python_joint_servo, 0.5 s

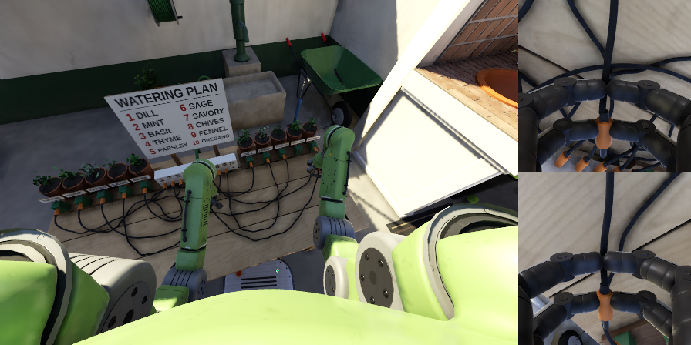R joints 13 -2 38 79 122 145 37, 502 -299 80, 7 -3 -100, 32 95 0, 0, tips 19 -8 131, 18 7 131, -18 11 130, -18 -12 130. L joints -9 -23 38 104 94 162 66, 387 204 81, 5 20 -98, -73 67 10, 0, tips 18 9 131, 18 -7 131, -18 -11 129, -18 11 129. Torso joints 730. Base. Camera 102 -5 762, 53 -3 -85, -6 -100 0
right.servo_j([0.231, -0.029, 0.661, 1.382, 2.125, 2.528, 0.651])
right.gripper.move(0.000)
right.move_thumb(0.019, -0.008, 0.131)
right.move_index(0.018, 0.007, 0.131)
right.move_middle(-0.018, 0.011, 0.130)
right.move_ring(-0.018, -0.012, 0.130)
left.servo_j([-0.150, -0.405, 0.668, 1.820, 1.639, 2.828, 1.160])
left.gripper.move(0.000)
left.move_thumb(0.018, 0.009, 0.131)
left.move_index(0.018, -0.007, 0.131)
left.move_middle(-0.018, -0.011, 0.129)
left.move_ring(-0.018, 0.011, 0.129)
torso.move(0.730)
base.move(0.000, 0.000, 0.000)

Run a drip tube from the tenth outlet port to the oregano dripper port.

right.servo_j([0.188, 0.156, 0.578, 1.198, 2.200, 2.441, 0.530])
right.move_thumb(0.018, 0.012, 0.114)
right.move_index(0.018, -0.024, 0.104)
right.move_middle(-0.018, -0.016, 0.107)
right.move_ring(-0.018, 0.017, 0.108)
left.servo_j([-0.309, -0.168, 0.714, 1.456, 1.601, 2.865, 1.047])
left.move_thumb(0.018, -0.012, 0.114)
left.move_index(0.018, 0.023, 0.105)
left.move_middle(-0.018, 0.017, 0.108)
left.move_ring(-0.018, -0.017, 0.108)
